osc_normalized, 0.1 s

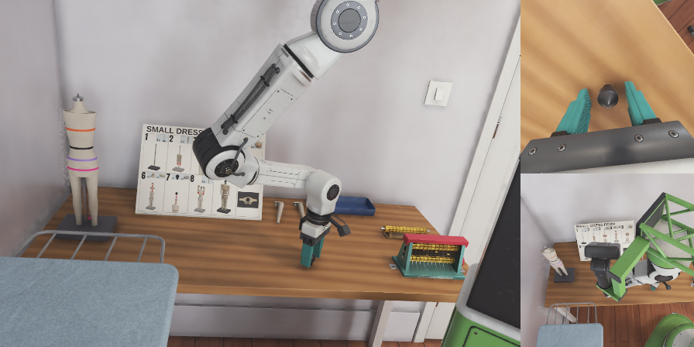R 379 -170 24, 1 0 -100, 0 100 0, 52. Base. Camera -2 776 683, 48 -79 -38, -82 -56 10

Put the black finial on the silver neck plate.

[0.000, 0.000, 0.000, 0.000, 0.000, 0.000, 0.75, 0.000, 0.000, 0.000]
